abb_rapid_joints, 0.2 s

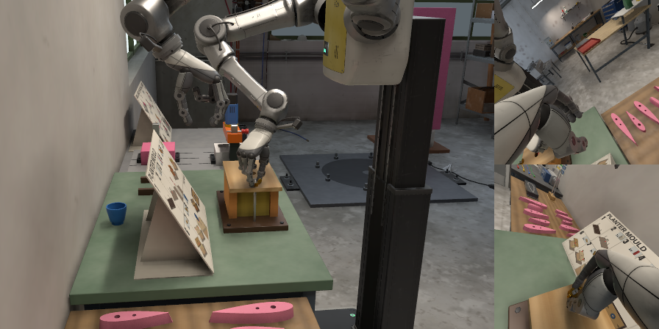R joints 80 14 -127 121 5 -67 120, 364 99 946, 0 0 -100, 74 67 0, 10, tips 15 30 134, 17 64 135, 7 48 68, -11 46 60. L joints 107 69 -120 97 134 -92 -148, 526 411 1203, 0 0 -100, 100 3 0, 36, tips 14 -25 134, 25 -77 136, 7 -77 135, -11 -44 71. Torso joints 922. Base. Camera 564 1466 1448, -12 -94 -31, -99 12 1
T_ROB_R: MoveAbsJ [79.6,14.1,-127.5,120.7,4.7,-67.1,120.0], vmax, fine, tool0;
T_ROB_R: g_MoveTo 9.9;
T_ROB_R: Set_thumb [15.2,30.3,134.1];
T_ROB_R: Set_index [17.3,64.3,135.1];
T_ROB_R: Set_middle [7.1,48.4,67.6];
T_ROB_R: Set_ring [-10.8,46.3,60.3];
T_ROB_L: MoveAbsJ [106.5,69.0,-120.0,96.7,134.0,-92.4,-148.0], vmax, fine, tool0;
T_ROB_L: g_MoveTo 36.3;
T_ROB_L: Set_thumb [14.3,-24.6,133.9];
T_ROB_L: Set_index [25.2,-77.1,135.8];
T_ROB_L: Set_middle [7.0,-77.1,135.3];
T_ROB_L: Set_ring [-10.8,-43.6,71.4];
Set_torso [922.4];
Set_base [0.0,0.0,0.0];

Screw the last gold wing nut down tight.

T_ROB_R: MoveAbsJ [79.5,14.2,-127.5,120.8,4.8,-67.2,120.1], vmax, fine, tool0;
T_ROB_R: g_MoveTo 24.0;
T_ROB_R: Set_thumb [13.2,20.3,134.1];
T_ROB_R: Set_index [15.3,79.3,135.1];
T_ROB_R: Set_middle [7.1,47.4,72.7];
T_ROB_R: Set_ring [-10.8,44.3,66.3];
T_ROB_L: g_MoveTo 37.0;
T_ROB_L: Set_thumb [14.2,-23.7,133.9];
T_ROB_L: Set_index [25.2,-76.4,135.8];
T_ROB_L: Set_middle [7.0,-77.2,135.3];
T_ROB_L: Set_ring [-10.8,-43.8,71.0];
Set_base [0.1,0.1,0.0];
